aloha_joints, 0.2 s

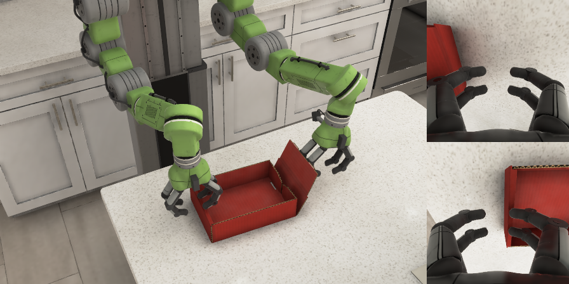R joints -7 -20 79 52 57 -142 -23, 484 -141 63, 2 2 -100, 7 100 2, 36, tips 18 -26 131, 18 26 130, -18 26 131, -18 -26 130. L joints 8 -18 82 42 58 -131 -52, 507 213 52, 6 -18 -98, 8 98 -17, 36, tips 18 26 131, 18 -26 131, -18 -26 131, -18 26 131. Torso joints 780. Base. Camera 1230 -398 923, -71 30 -64, 41 91 -3
[0.140, -0.320, 1.439, 0.728, 1.015, -2.281, -0.910, 0.29, 0.018, 0.026, 0.131, 0.018, -0.026, 0.131, -0.018, -0.026, 0.131, -0.018, 0.026, 0.131, -0.126, -0.344, 1.374, 0.911, 0.992, -2.486, -0.399, 0.29, 0.018, -0.026, 0.131, 0.018, 0.026, 0.130, -0.018, 0.026, 0.131, -0.018, -0.026, 0.130, 0.780, 0.000, 0.000, 0.000]

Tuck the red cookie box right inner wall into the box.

[0.114, -0.337, 1.463, 0.690, 1.138, -2.254, -0.877, 0.29, 0.018, 0.026, 0.131, 0.018, -0.026, 0.131, -0.018, -0.026, 0.131, -0.018, 0.026, 0.131, -0.135, -0.338, 1.344, 0.919, 0.962, -2.466, -0.407, 0.36, 0.018, -0.026, 0.131, 0.018, 0.035, 0.136, -0.018, 0.029, 0.133, -0.018, -0.026, 0.131, 0.779, 0.000, 0.000, 0.000]
